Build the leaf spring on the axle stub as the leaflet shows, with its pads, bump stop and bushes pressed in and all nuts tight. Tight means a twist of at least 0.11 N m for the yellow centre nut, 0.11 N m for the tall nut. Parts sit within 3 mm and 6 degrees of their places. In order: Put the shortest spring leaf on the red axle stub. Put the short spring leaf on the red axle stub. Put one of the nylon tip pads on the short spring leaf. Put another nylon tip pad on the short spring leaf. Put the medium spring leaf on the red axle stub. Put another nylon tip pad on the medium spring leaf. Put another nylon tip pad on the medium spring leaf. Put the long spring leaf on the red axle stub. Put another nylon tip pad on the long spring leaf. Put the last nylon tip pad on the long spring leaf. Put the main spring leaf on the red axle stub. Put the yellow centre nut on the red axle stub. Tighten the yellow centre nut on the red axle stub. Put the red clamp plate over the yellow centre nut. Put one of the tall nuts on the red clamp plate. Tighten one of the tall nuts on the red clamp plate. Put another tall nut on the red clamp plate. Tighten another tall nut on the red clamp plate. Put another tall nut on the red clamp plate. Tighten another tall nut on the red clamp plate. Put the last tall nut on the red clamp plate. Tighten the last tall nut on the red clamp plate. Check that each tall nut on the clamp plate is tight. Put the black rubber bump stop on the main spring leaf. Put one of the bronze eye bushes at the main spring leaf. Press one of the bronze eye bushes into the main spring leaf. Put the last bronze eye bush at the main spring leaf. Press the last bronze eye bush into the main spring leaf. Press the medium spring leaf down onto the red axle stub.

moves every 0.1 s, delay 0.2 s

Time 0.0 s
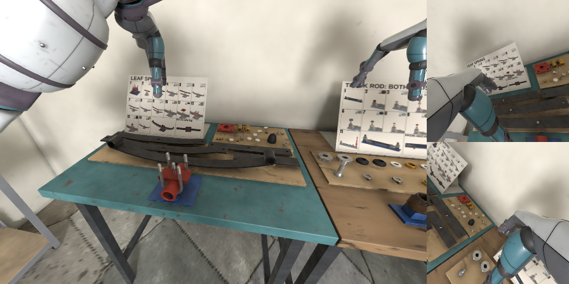C530 R610523363500600500479500598119t521487652i530630654m506630655e666522250 L458523369500600500521500402119t521514652i530370654m506370654e385539298 E488531

hold
E508502
E529509
E559519
E592529
E621538
E643545
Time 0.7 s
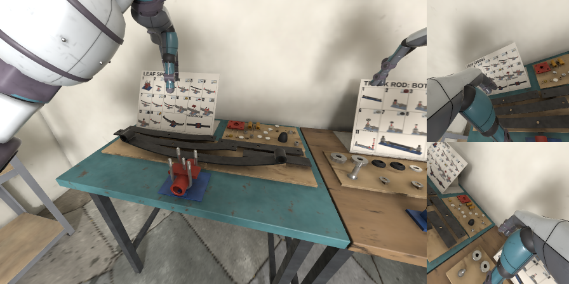C532 R622522352500600500488500599119t521487652i530630654m506630655e667521234 L471522372500600500512500401119t521514652i530370654m506370654e392538309 E493532

E655548
E657549
E648546
E629541
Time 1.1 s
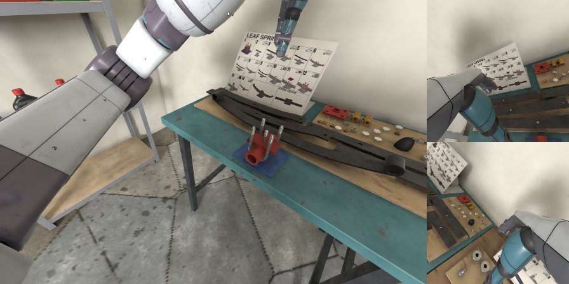C542 R669518268500600500542500591119t521487652i530630654m506630655e645517145 L551518365500600500458500409119t521514652i530370654m506370654e450534353 E525542

E601532
E566521
hold
hold
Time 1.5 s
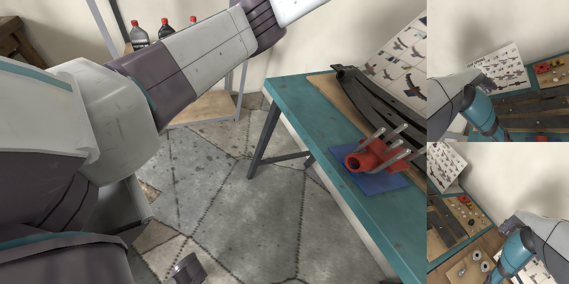C552 R662515169500600500585500553119t521487652i530630654m506630655e575514079 L617514315500600500415500447119t521514652i530370654m506370654e526531360 E558553

hold
hold
hold
hold
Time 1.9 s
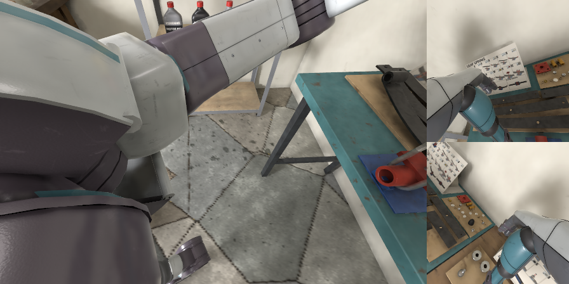C555 R653514150500600500591500542119t521487652i530630654m506630655e556513071 L626514300500600500409500458119t521514652i530370654m506370654e541530356 E565555

hold
E492497
E470489
E439478
E405467
E376457
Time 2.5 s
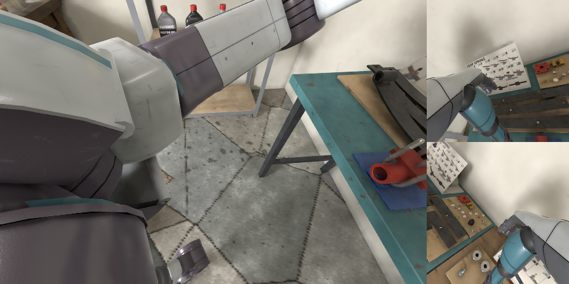C553 R658514160500600500588500547119t521487652i530630654m506630655e565514075 L621514307500600500412500452119t521514652i530370654m506370654e533530358 E561554

E356450
E348447
E352449
E369455
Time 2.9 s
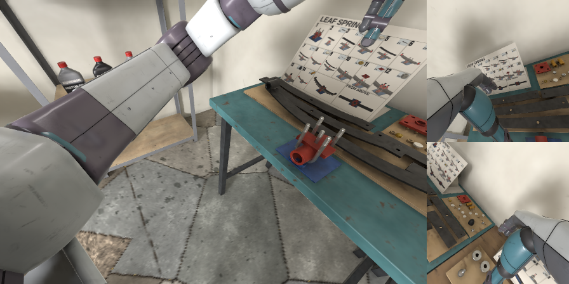C543 R672518246500600500553500585119t521487652i530630654m506630655e633517127 L568518357500600500447500415119t521514652i530370654m506370654e466534358 E532543

E396464
E431476
hold
hold
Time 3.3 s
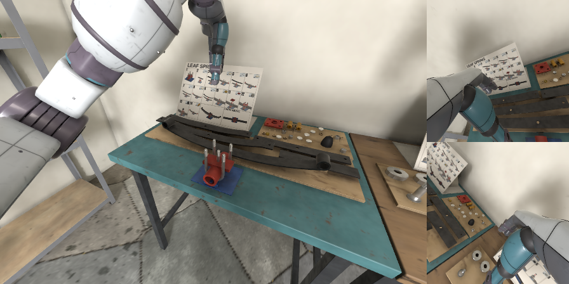C532 R638522333500600500502500600119t521487652i530630654m506630655e666521210 L492522374500600500498500400119t521514652i530370654m506370654e404538322 E501533

hold
hold
hold
hold
hold
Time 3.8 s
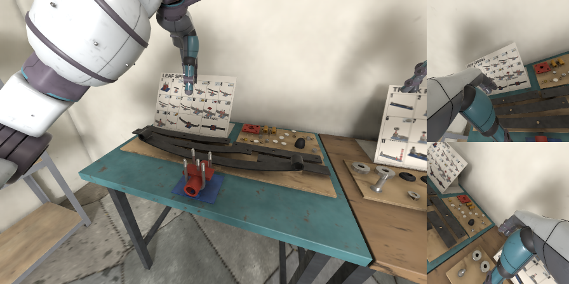C531 R629523345500600500494500600119t521487652i530630654m506630655e667522225 L479522373500600500507500400119t521514652i530370654m506370654e396539314 E496531

B500501499
B500505496
B500510491
B501515486
B501519482
B501523479
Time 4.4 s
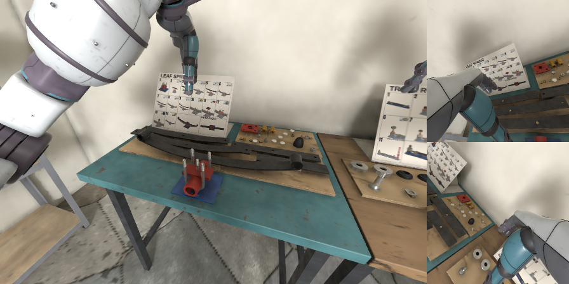C531 R629523345500600500494500600119t521487652i530630654m506630655e667522226 L479523373500600500507500400119t521514652i530370654m506370654e396539313 E496531

B501527475
B502531472
B502533469
B502535468
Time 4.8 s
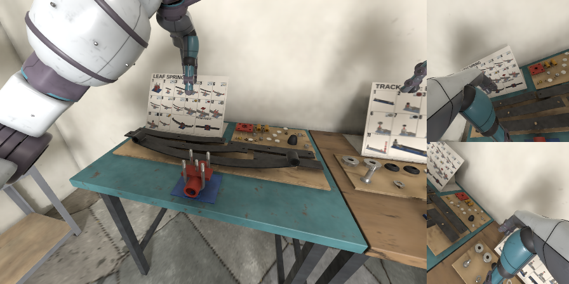C531 R629523345500600500494500600119t521487652i530630654m506630655e668522227 L479522373500600500507500400119t521514652i530370654m506370654e396539313 E496531

B502537466
B502538465
B502539464
B502538465
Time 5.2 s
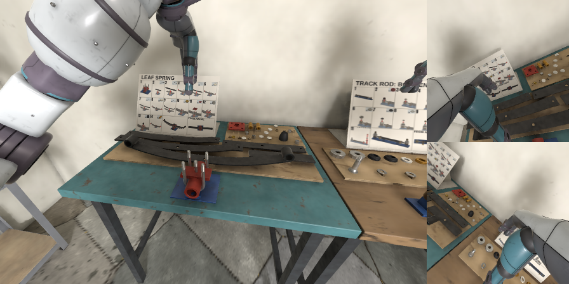C531 R629523345500600500494500600119t521487652i530630654m506630655e669522227 L479522373500600500507500400119t521514652i530370654m506370654e397539313 E496531

B502537466
B502536467
B502534469
B502531472
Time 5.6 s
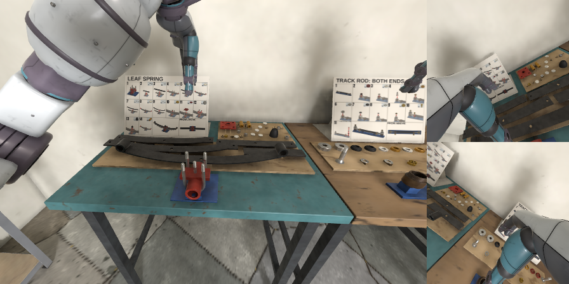C531 R629523345500600500494500600119t521487652i530630654m506630655e669522227 L479522373500600500507500400119t521514652i530370654m506370654e397539313 E496531

B502527475
B501524478
B501520481
B500515486
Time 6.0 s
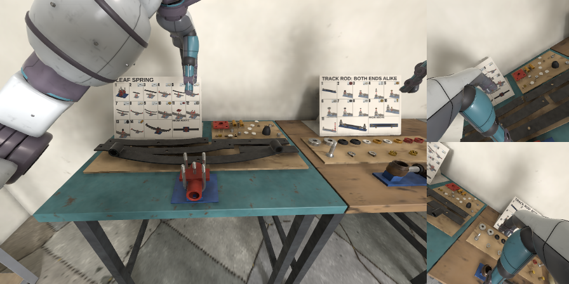C531 R629523345500600500494500600119t521487652i530630654m506630655e668522226 L479522373500600500507500400119t521514652i530370654m506370654e397539313 E496531

B500510490
B500506495
hold
hold
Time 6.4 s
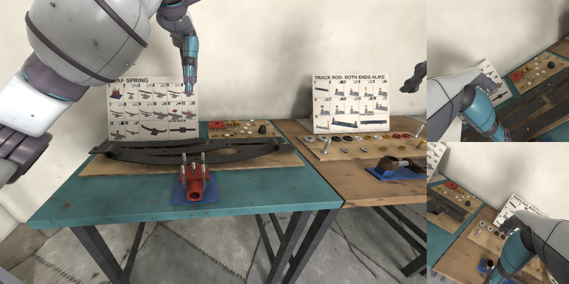C531 R629523345500600500494500600119t521487652i530630654m506630655e668522225 L479522373500600500507500400119t521514652i530370654m506370654e397539314 E496531

hold
hold
hold
hold
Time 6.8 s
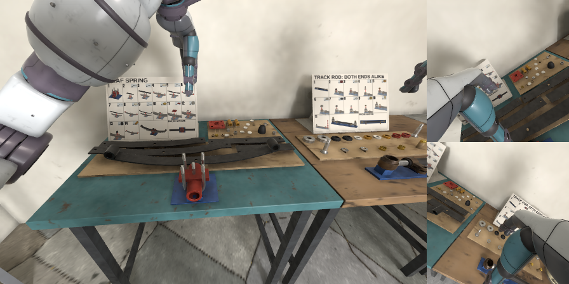C531 R629523345500600500494500600119t521487652i530630654m506630655e667522225 L479523373500600500507500400119t521514652i530370654m506370654e396539314 E496531

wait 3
R501501500
R502502500
R503503500500501501500
R504505501
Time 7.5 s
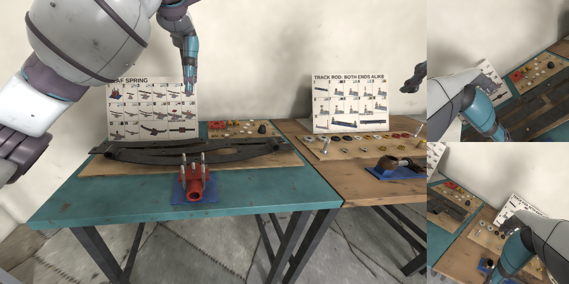C531 R629523345500600500494500600119t521487652i530630654m506630655e667522225 L479522373500600500507500400119t521514652i530370654m506370654e396539314 E496531

R505507501500502502500
R505508501499502502500e501507499
R506509501499502502500
R506510502500502502500
